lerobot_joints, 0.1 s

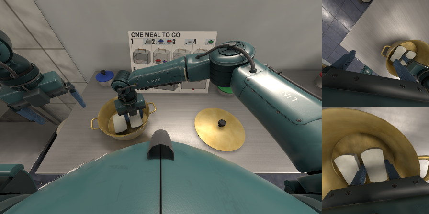R joints 89 -9 -109 76 -86 72 -116, 400 121 20, 0 0 -100, 36 -93 0, 52. L joints 114 81 -104 131 -81 95 -97, 323 315 174, 0 0 -100, 54 -84 0, 110. Torso joints 404. Base. Head 0 52. Camera 104 0 475, 62 0 -79, 0 -100 0
{"right_j1.pos": 89.3, "right_j2.pos": -9.2, "right_j3.pos": -108.6, "right_j4.pos": 76.0, "right_j5.pos": -86.2, "right_j6.pos": 72.0, "right_j7.pos": -116.5, "right_grip.pos": 47, "left_j1.pos": 114.0, "left_j2.pos": 80.6, "left_j3.pos": -104.0, "left_j4.pos": 130.9, "left_j5.pos": -80.9, "left_j6.pos": 94.8, "left_j7.pos": -97.3, "left_grip.pos": 100, "t1.pos": 404.5, "forward.pos": 0.0, "left.pos": 0.0, "turn_left.pos": 0.0, "pan.pos": 0.0, "tilt.pos": 52.0}

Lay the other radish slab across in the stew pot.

{"right_j1.pos": 89.4, "right_j2.pos": -9.2, "right_j3.pos": -108.6, "right_j4.pos": 76.0, "right_j5.pos": -86.2, "right_j6.pos": 72.0, "right_j7.pos": -116.5, "right_grip.pos": 61, "left_j1.pos": 114.0, "left_j2.pos": 80.6, "left_j3.pos": -104.0, "left_j4.pos": 130.9, "left_j5.pos": -80.8, "left_j6.pos": 94.8, "left_j7.pos": -97.3, "left_grip.pos": 100, "t1.pos": 404.5, "forward.pos": 0.0, "left.pos": -0.1, "turn_left.pos": 0.0, "pan.pos": -0.1, "tilt.pos": 51.9}
